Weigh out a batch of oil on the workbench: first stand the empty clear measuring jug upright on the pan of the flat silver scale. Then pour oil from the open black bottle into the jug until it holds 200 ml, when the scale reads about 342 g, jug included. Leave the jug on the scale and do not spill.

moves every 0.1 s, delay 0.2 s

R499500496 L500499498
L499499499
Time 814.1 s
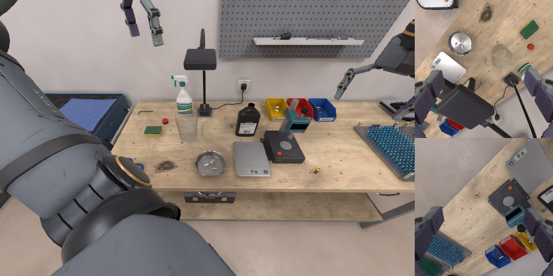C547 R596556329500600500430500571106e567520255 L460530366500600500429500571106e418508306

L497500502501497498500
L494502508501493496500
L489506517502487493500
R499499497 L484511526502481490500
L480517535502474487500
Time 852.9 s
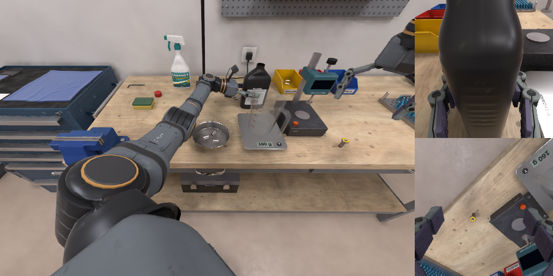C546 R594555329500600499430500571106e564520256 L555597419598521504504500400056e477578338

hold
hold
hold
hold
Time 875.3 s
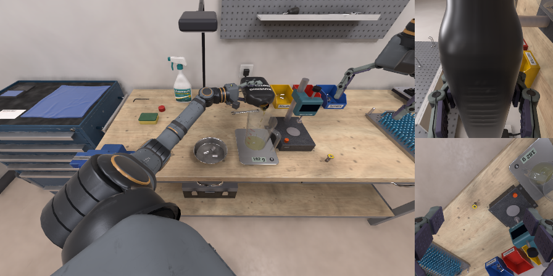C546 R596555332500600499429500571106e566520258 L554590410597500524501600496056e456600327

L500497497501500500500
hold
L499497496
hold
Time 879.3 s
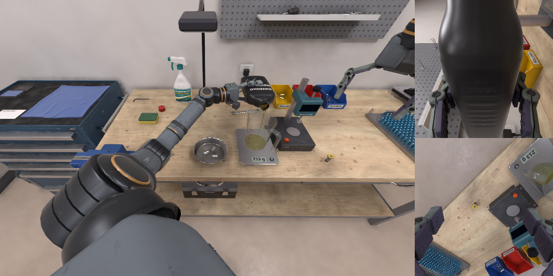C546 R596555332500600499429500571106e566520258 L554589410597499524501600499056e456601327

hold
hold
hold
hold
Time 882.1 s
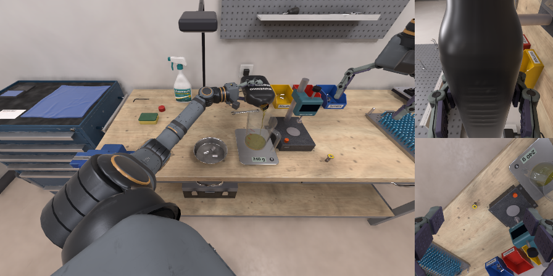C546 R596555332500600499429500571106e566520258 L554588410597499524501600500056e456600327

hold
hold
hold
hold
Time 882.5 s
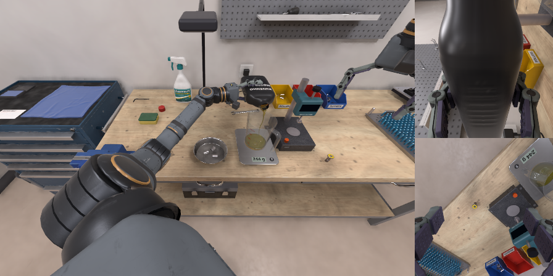C546 R596555332500600499429500571106e566520258 L554589410597499524501600500056e456600327

L500497497
L500497497501499500500
L500496497
L499496497
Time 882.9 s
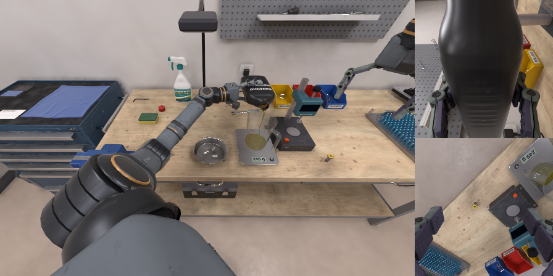C546 R596555332500600499429500571106e566520258 L554589410597499524501600500056e456600327

hold
hold
hold
hold
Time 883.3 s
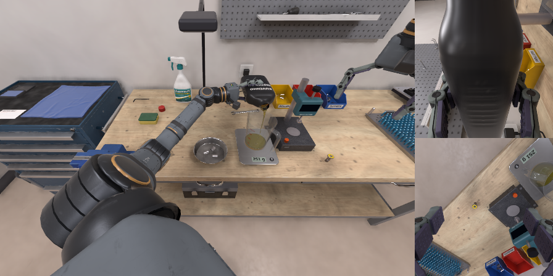C546 R596555332500600499429500571106e566520258 L554588409597499525501600501056e455601327

hold
hold
hold
L500497498
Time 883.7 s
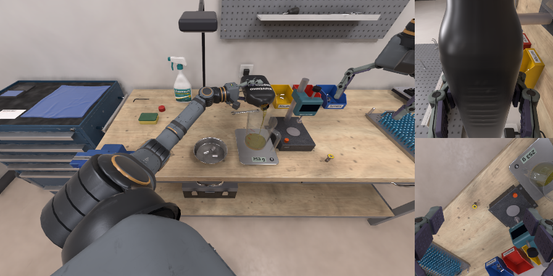C546 R596555332500600499429500571106e566520258 L554588409597499525501600501056e455601327

L500497498501500500500
hold
hold
hold
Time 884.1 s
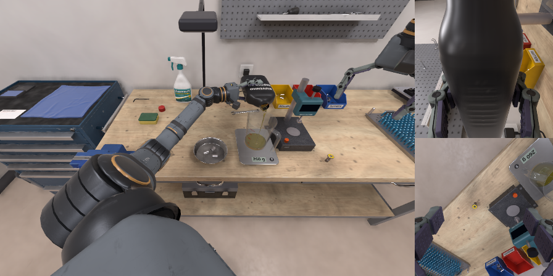C546 R596555332500600499429500571106e566520258 L554588410597499525500600501056e456600327

hold
hold
hold
hold
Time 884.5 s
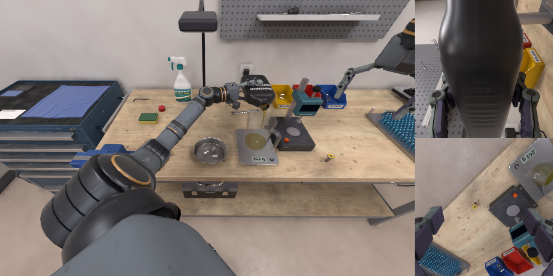C546 R596555332500600499429500571106e566520258 L554588410597499525500600502056e456601327

hold
hold
hold
hold
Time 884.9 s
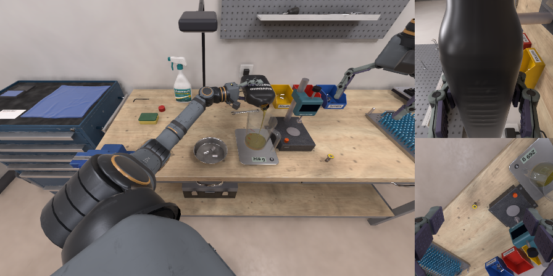C546 R596555332500600499429500571106e566520258 L554588410597499525500600502056e456601327

hold
hold
hold
hold
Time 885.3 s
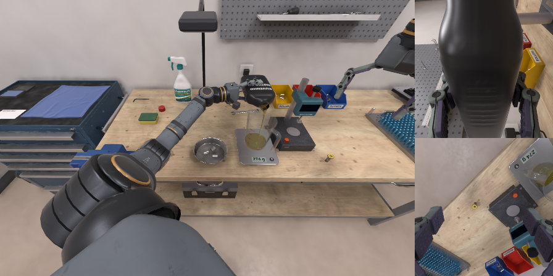C546 R596555332500600499429500571106e566520258 L554588410597499525500600502056e456601327

hold
hold
hold
hold
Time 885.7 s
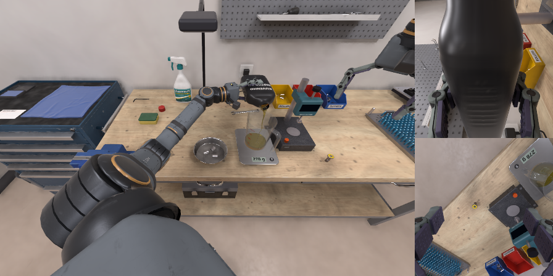C546 R596555332500600499429500571106e566520258 L554588410597499525500600502056e456601327

hold
hold
hold
hold
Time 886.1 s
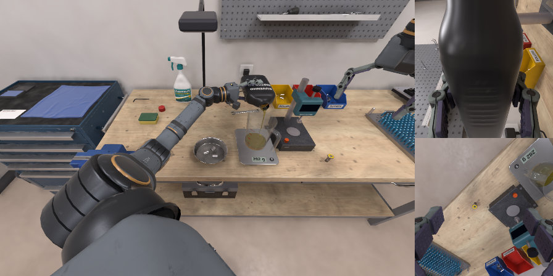C546 R596555332500600499429500571106e566520258 L554588410597499525500600502056e456601327

hold
hold
hold
hold
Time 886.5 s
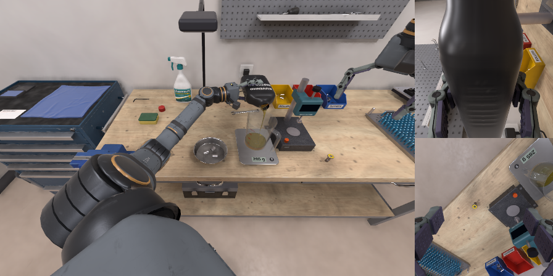C546 R596555332500600499429500571106e566520258 L554588410597499525500600502056e456601327

hold
hold
hold
hold
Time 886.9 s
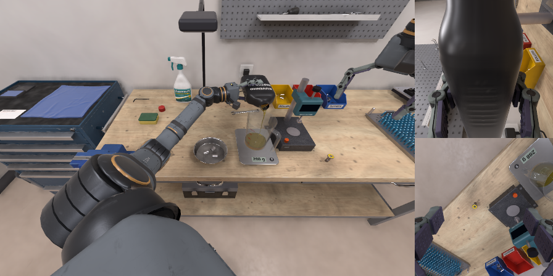C546 R596555332500600499429500571106e566520258 L554588410597499525500600502056e456601327

hold
hold
hold
hold
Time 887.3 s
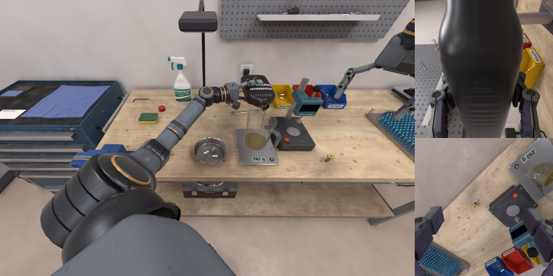C546 R596555332500600499429500571106e566520258 L554588410597499525500600502056e456601327

hold
hold
hold
hold
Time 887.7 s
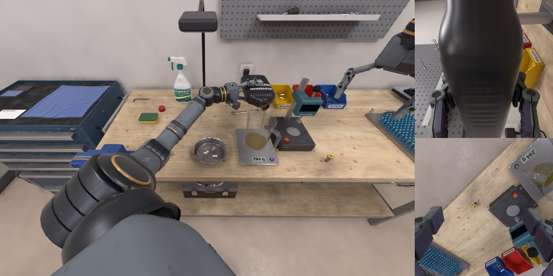C546 R596555332500600499429500571106e566520258 L554588410597499525500600502056e456601327

hold
hold
hold
hold
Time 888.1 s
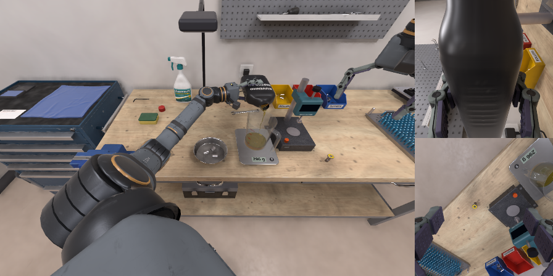C546 R596555332500600499429500571106e566520258 L554588410597499525500600502056e456601327

hold
hold
hold
hold
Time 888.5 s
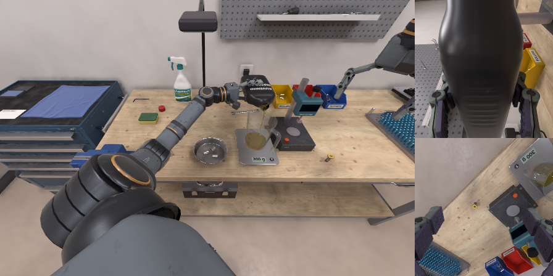C546 R596555332500600499429500571106e566520258 L554588410597499525500600502056e456601327

hold
hold
hold
hold
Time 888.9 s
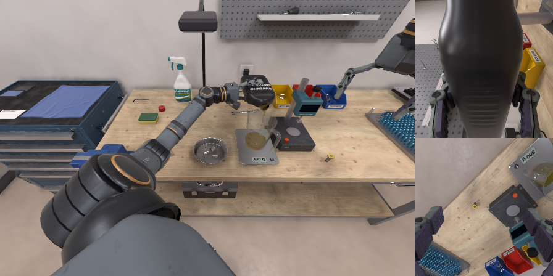C546 R596555332500600499429500571106e566520258 L554588410597499525500600502056e456601327

hold
hold
hold
hold
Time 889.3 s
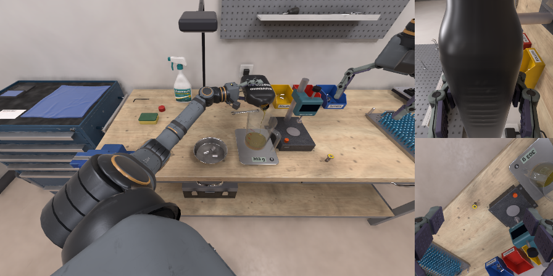C546 R596555332500600499429500571106e566520258 L554588410597499525500600502056e456601327

hold
hold
hold
L499497498
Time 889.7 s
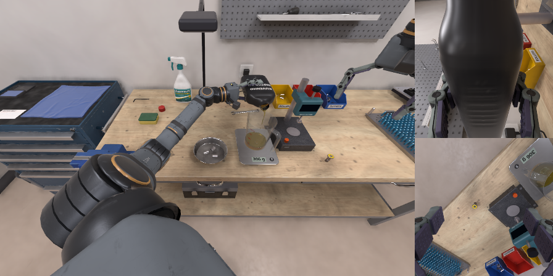C546 R596555332500600499429500571106e566520258 L554588410597499525500600502056e456600327

hold
hold
L500497498
hold
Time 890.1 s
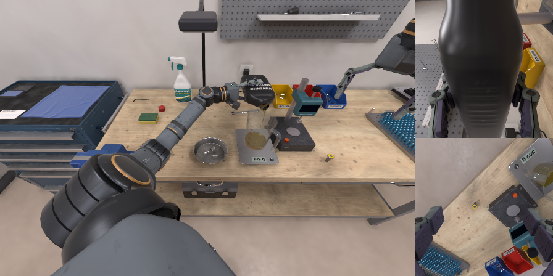C546 R596555332500600499429500571106e566520258 L554588410597499525500600502056e455600327

hold
hold
hold
hold
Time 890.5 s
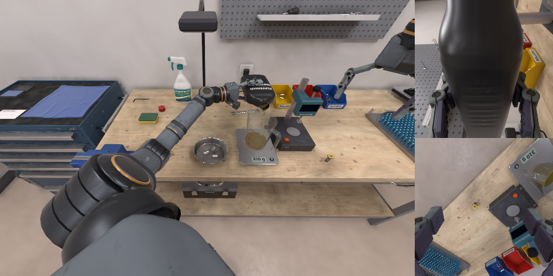C546 R596555332500600499429500571106e566520258 L554588410597499525500600502056e456600327

hold
hold
hold
hold
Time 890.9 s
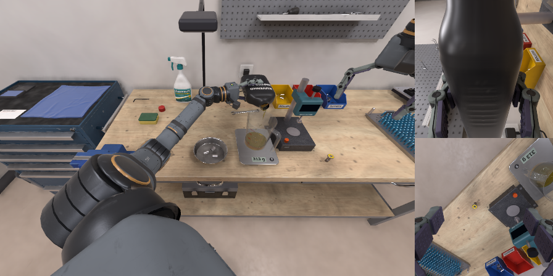C546 R596555332500600499429500571106e566520258 L554588410597499525500600502056e456600327

hold
hold
hold
hold
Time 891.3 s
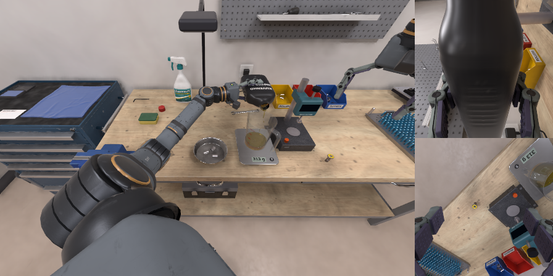C546 R596555332500600499429500571106e566520258 L554588410597499525500600502056e456600327

hold
hold
hold
hold
